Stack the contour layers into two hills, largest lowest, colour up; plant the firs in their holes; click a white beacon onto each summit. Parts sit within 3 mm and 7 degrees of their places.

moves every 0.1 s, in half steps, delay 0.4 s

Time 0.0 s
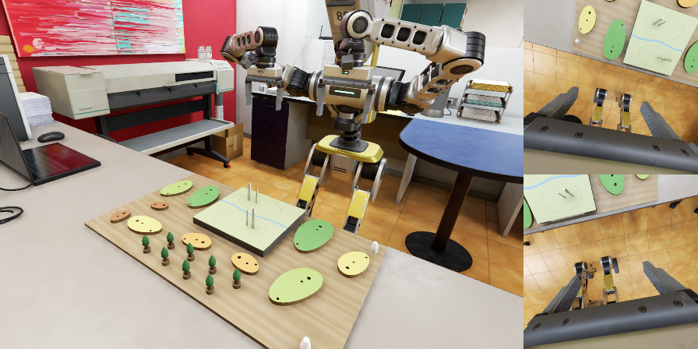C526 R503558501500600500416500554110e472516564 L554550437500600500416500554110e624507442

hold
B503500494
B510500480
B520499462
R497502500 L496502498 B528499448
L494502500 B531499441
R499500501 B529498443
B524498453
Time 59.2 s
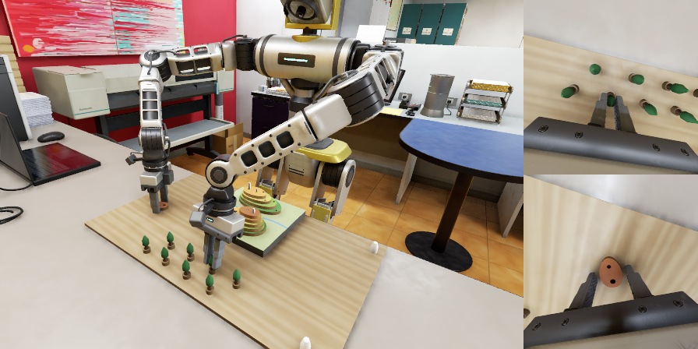C526 R427625439500600500510500599050e415528497 L476620373489598484417500556014e544528385

hold
R503484501500498500500
R507468500500492500500
R527460501500470500500
R550460502500446500500
R568458504500426500500e499470491
R581456505502414499500
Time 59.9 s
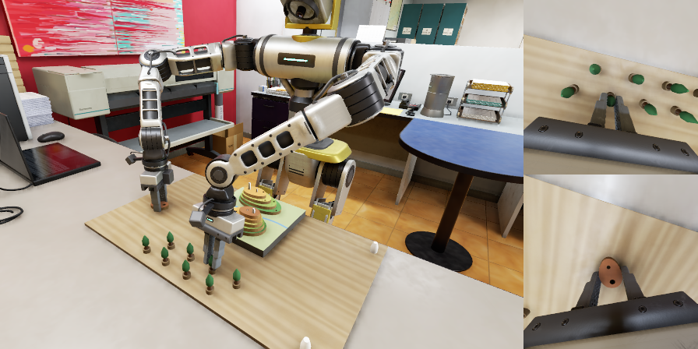C526 R427624440500600500509500600037e415527497 L476620373489598484417500556014e544528385

R587458506503408501500
R588460505500406500500
R588466505500406500500
R587470506502406499500e518478451
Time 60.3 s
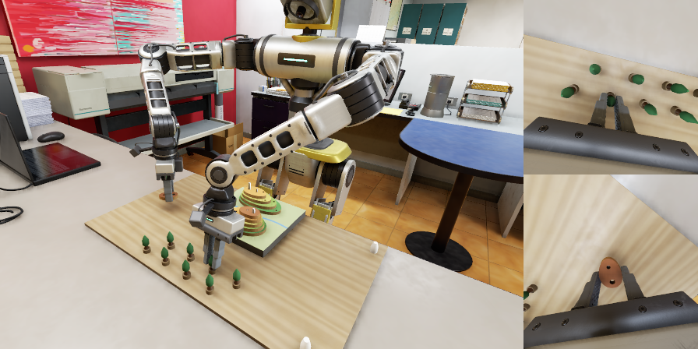C526 R437615440500600499472500596037e414522498 L476620373489598484417500556014e544528385

R587476506502406499500
R588484505502406499500
R588490505500406500500
R587494506500406500500
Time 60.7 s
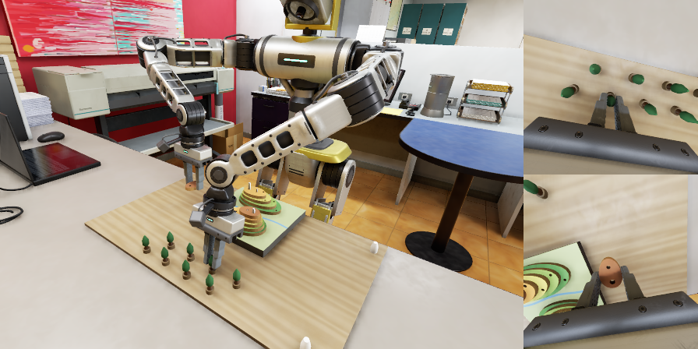C526 R456606441499600500416500555037e416518491 L476620373489598484417500556014e544528385

R584496505502410499500
R578498504502416499500e547492434
R566500503499430498500
R551500504499446498500
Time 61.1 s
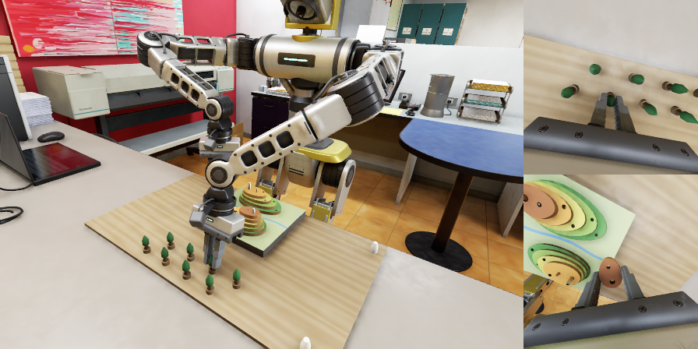C526 R475602442499600500401499486037e421515478 L476620373489598484417500556014e544528385

R534500503500464500500
R520500501500478500500
R510500500502490499500
hold
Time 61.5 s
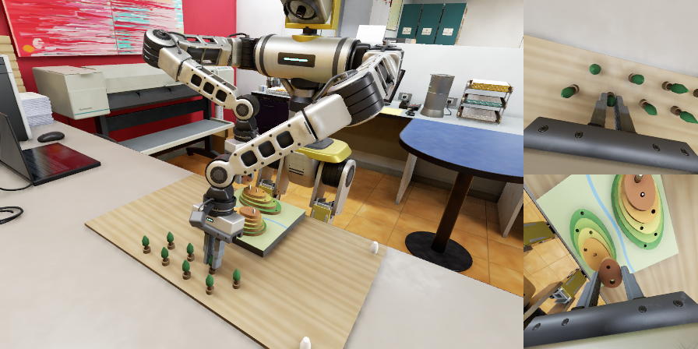C526 R492601443499600500429499430037e431514464 L476620373489598484417500556014e543527385

R500500500500500500500
hold
hold
R497508499
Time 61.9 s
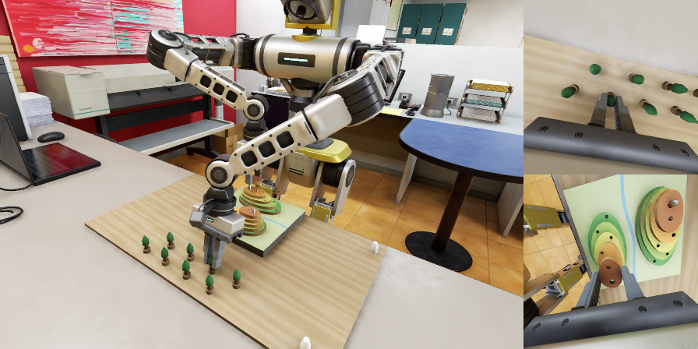C526 R497601444500600500444500417037e435514460 L476620373489598484417500556014e543528385

R496516501
R497522499
R499526498
R500526500
R500522500
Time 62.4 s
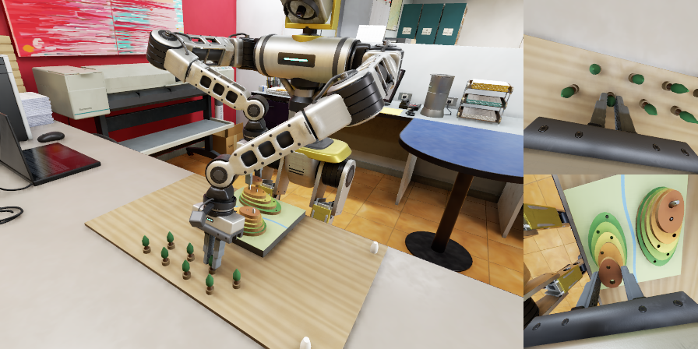C526 R497602444500600500444500417037e435514460 L476620373489598484417500556014e543528385

R500514500
hold
hold
R500500500500500500512 L500488500
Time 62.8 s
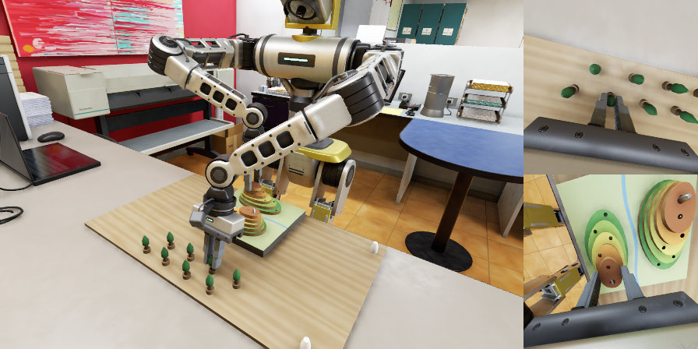C526 R497608444500600500444500417037e436519459 L476620373489598484417500556014e544528385

R500498500 L500472500
R500484500 L506448501
R496464498500502500500 L518436509
R477440491498512501500 L556454532
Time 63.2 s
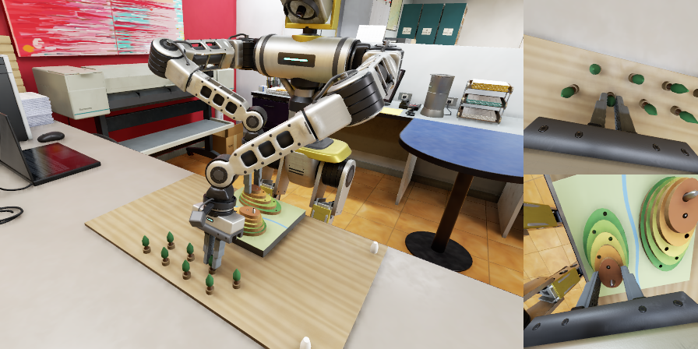C526 R497609444500600500444500417037e436519459 L476620373489598484417500556014e543528385

R452428480497524502494 L591482554
R420456465497540502500 L605498568
R395496453494554502491 L604504577
R383518447491562501500 L589506590e538486491
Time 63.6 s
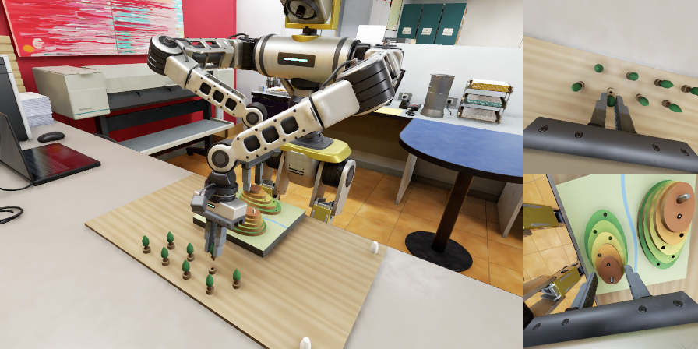C526 R496605443500600500443500418049e435516460 L478610374488598484417500556014e547520382

R383524443491564501500 L573504603
R389526434491566501500 L557504614
R396528423489568502500e496518505 L540504618
R407528411488570501500e507520485 L525502607
